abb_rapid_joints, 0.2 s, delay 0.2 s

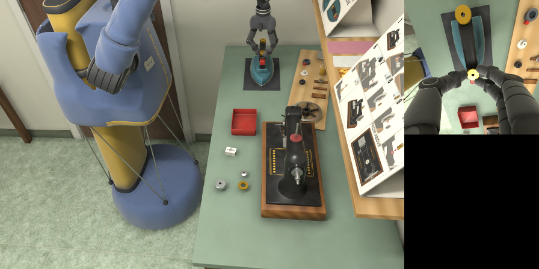R joints 150 -9 -134 110 -21 41 -142, 600 182 937, 0 0 -100, 99 -14 0, 15, tips 0 -20 176, 15 19 177, -15 17 177. Torso joints 480. Base. Camera 702 -1211 1801, -21 68 -70, 97 21 -9
MoveAbsJ [150.0,-8.6,-134.5,109.9,-20.6,40.7,-141.8], vmax, fine, tool0;
g_MoveTo 15.1;
Set_thumb [0.0,-19.6,175.7];
Set_index [15.2,19.1,177.4];
Set_middle [-15.2,16.9,177.0];
Set_torso [480.1];
Set_base [0.0,0.0,0.0];

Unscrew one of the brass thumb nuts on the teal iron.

MoveAbsJ [147.7,-6.4,-131.2,109.5,-26.5,40.4,-137.8], vmax, fine, tool0;
g_MoveTo 17.3;
Set_thumb [0.0,-21.4,175.9];
Set_index [15.2,21.0,177.7];
Set_middle [-15.2,18.9,177.2];
Set_base [-0.1,0.2,0.0];
